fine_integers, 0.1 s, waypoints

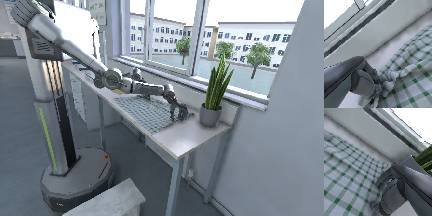R 802 -8 869, 1 1 -100, 77 64 1, 44, tips 18 25 148, 25 86 149, 5 86 149, -15 88 145, -33 90 130. L 536 350 871, 1 1 -100, -71 -70 -1, 0, tips 16 -47 148, 26 -60 150, 5 -61 150, -15 -58 145, -33 -60 130. Camera 738 -1000 1380, -4 91 -41, 99 8 9
80241,-802,86924,13256,28440,174,4403,1759,2464,14772,2516,8648,14924,455,8644,14892,-1511,8774,14507,-3299,8965,12994,53625,35029,87126,-28891,12025,-85,0,1619,-4673,14808,2586,-6001,14960,513,-6116,14994,-1504,-5781,14489,-3310,-6032,12990

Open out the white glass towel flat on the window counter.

80219,-729,86952,13132,28474,245,4387,1774,2408,14780,2514,8665,14926,453,8620,14894,-1513,8766,14508,-3294,8950,12994,53582,35039,87057,-28904,12017,-82,5367,1826,-1627,14755,2511,-9127,14849,496,-8846,14941,-1499,-9053,14519,-3389,-8897,13012
